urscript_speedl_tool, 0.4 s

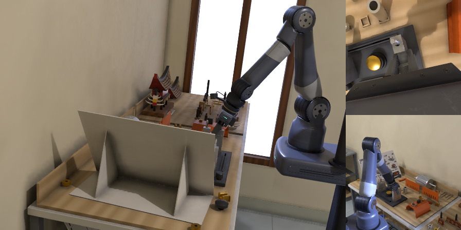R 212 529 1546, -40 91 9, 21 0 98, 20. Base. Camera 634, 3 28 96, 100 -9 0

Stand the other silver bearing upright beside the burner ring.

speedl(in_tool([0.000, -0.001, 0.001, 0.00, 0.00, 0.00]), a=5)
rq_move(174)
set_base([0.000, 0.000, 0.000])
